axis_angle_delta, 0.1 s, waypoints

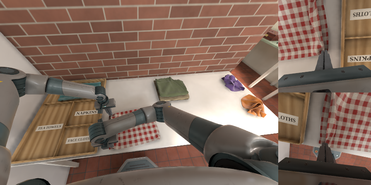R 297 153 856, 0 -3 -100, 8 -100 3, 2. L 523 173 858, 0 -3 -100, -8 100 -3, 2. Base. Head -7 51. Camera 132 -7 1576, 63 -7 -78, -11 -99 0

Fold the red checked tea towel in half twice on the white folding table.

right position: -0.1 0.5 -2.0; rotation: 0.40 0.75 -0.53 0.2; gripper: 1.0
left position: -0.1 0.7 -2.0; rotation: 0.72 0.19 -0.67 0.1; gripper: 0.0
base: 0.1 0.0 0.0
